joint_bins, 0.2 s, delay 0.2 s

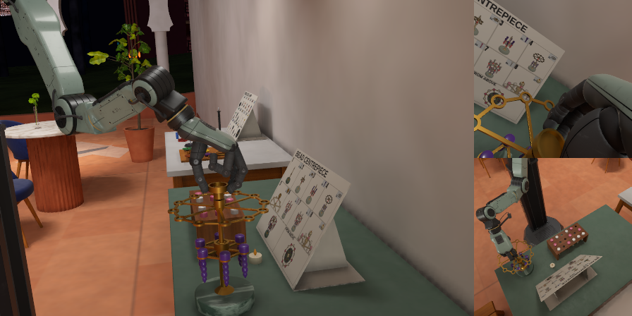R joints 53 26 84 25 -83 -41, 530 -433 295, 0 0 -100, 99 -15 0, 39, tips 19 26 149, 31 84 150, 8 84 150, -14 52 68. Torso joints 819. Camera 399 -1418 594, 17 96 -23, 98 -19 -5

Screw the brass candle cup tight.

121 122 137 103 135 171 53 128 128 128 128 128 128 128 128 128 128 128 128 128
